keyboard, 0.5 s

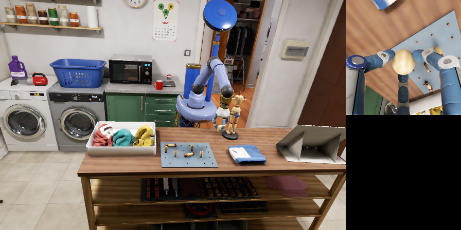R 362 665 1208, 0 100 -1, -85 -1 -52, 32, tips 0 -24 146, 20 13 146, -21 12 146. Base. Camera 860, 3 44 90, 100 -7 0

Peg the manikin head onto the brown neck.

> d48 r81 w63 x15
